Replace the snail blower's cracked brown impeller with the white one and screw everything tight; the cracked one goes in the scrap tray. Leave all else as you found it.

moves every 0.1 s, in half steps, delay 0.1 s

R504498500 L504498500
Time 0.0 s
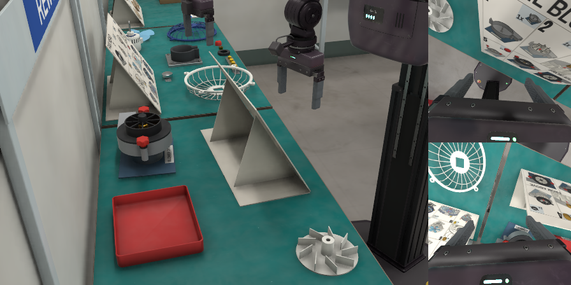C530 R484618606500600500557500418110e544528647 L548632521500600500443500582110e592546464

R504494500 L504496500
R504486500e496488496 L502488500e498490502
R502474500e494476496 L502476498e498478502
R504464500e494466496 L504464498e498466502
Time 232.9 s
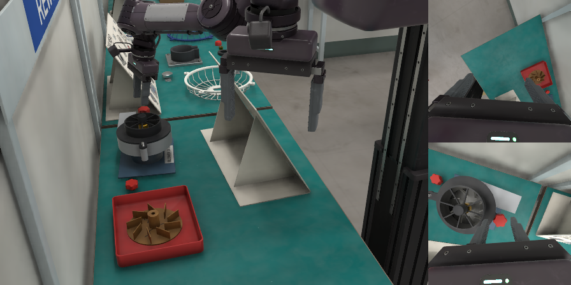C530 R439650570481598495433491573046e505578517 L517584402500600500406500534110e569499352

R500478471519394507500
R500484466520394504500
R499488463520394504500
R499492463521396506500
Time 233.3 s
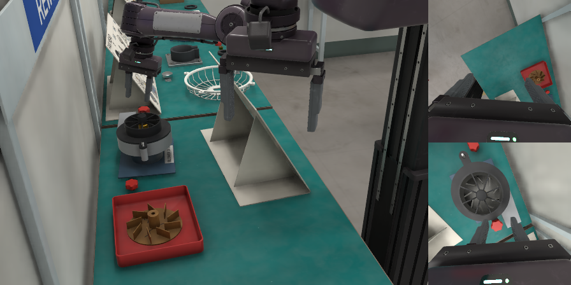C530 R438646562481598495402481500046e515585520 L517584402500600500406500534110e569499352

R501494460519396507500
R502496458518396505500
R502500460521396506500
R502502458521396506500
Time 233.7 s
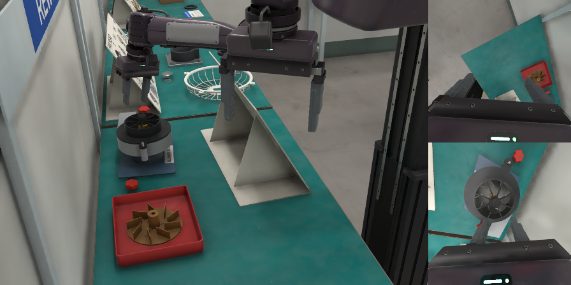C530 R438646553481598495434484427046e525591522 L517584402500600500406500534110e569499352

R499500456519396507500
R500500458519396507500
R500502458521396506500
R498504459520396504500
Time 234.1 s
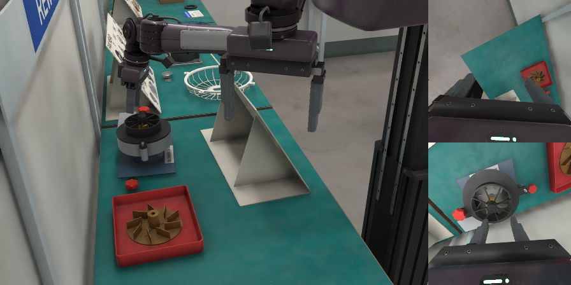C530 R438646544481598495498495400046e532593523 L517584402500600500406500534110e568499352

R496506459518396505500
R499508463519396507500
R501508462519396507500
R503508461521396506500
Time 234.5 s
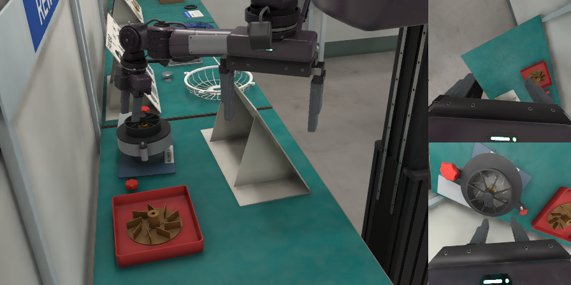C530 R437648534481598495577511437046e537595525 L517584402500600500406500534110e568499352

R501510462521396506500
R501514460519396507500
R501526449514418504500
R503548434507458502500
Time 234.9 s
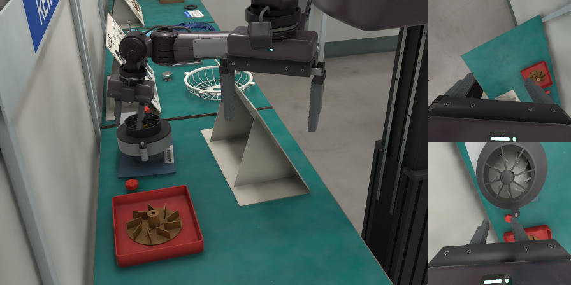C530 R437651526481598495598519502046e539596528 L517584402500600500406500534110e568499352

R503572432501488498500
R504590443502498491500e461490487
R503590461505500482500e438482483
R506582479506502473500e416470484
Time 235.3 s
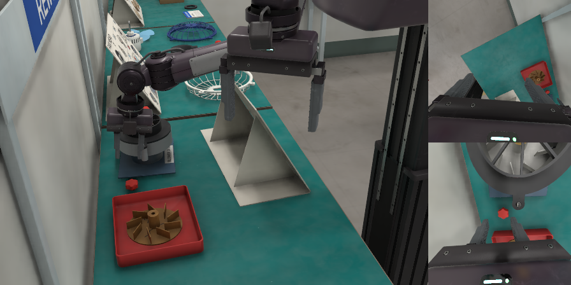C530 R438670511489599497598511514046e531593527 L517584402500600500406500534110e568499352

R505556494505502475500e425470487
R504522501503500489500e460482493
R505502503e489494497
Re496498499
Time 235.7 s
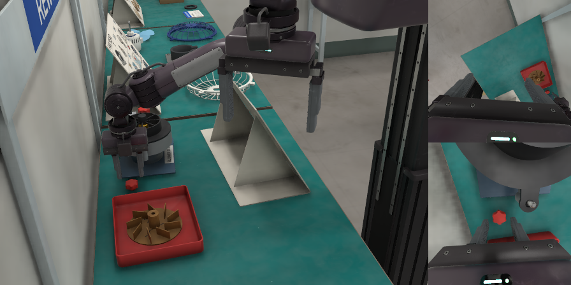C530 R438678511500600500599500514046e522590525 L516584402500600500406500534110e569499352

hold
hold
hold
hold
